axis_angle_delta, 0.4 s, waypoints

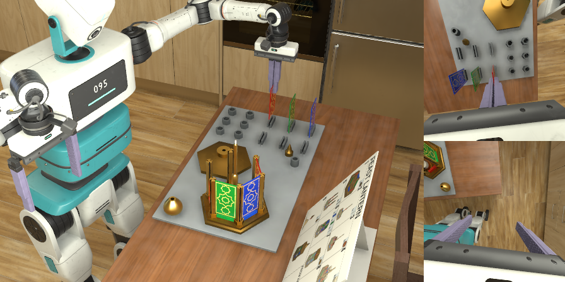R 274 -291 1167, 0 0 -100, 0 -100 0, 128. L 368 538 1032, 0 0 -100, -97 -24 0, 2. Base. Camera 1096 -835 1997, -46 65 -61, 82 57 -1

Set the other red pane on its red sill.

right position: 0.0 0.0 0.0
left position: 0.6 -2.9 7.2; rotation: 0.54 0.80 0.25 0.1; gripper: 0.3
base: 0.0 0.0 0.0
